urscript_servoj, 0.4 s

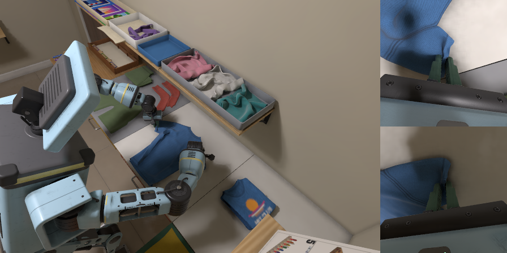R joints 102 31 -97 70 79 -66 -103, 620 -219 774, 14 4 -99, -56 -82 -11, 11. L joints 109 24 -109 69 87 -60 -84, 619 169 774, 14 -4 -99, -73 67 -13, 11. Torso joints 416. Base. Camera 164 -658 1831, 44 49 -75, 77 -64 3
servoj([1.7791, 0.5385, -1.6927, 1.2278, 1.3836, -1.1466, -1.7901]) # right
rq_move(229) # right
servoj([1.8948, 0.4138, -1.9091, 1.2057, 1.5148, -1.0467, -1.4608]) # left
rq_move(230) # left
set_torso([0.416])
set_base([0.000, 0.000, 0.0000])

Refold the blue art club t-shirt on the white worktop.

servoj([1.7731, 0.5237, -1.6867, 1.2027, 1.3891, -1.1388, -1.8021]) # right
rq_move(236) # right
servoj([1.8866, 0.3934, -1.9039, 1.1705, 1.5216, -1.0491, -1.4766]) # left
rq_move(251) # left
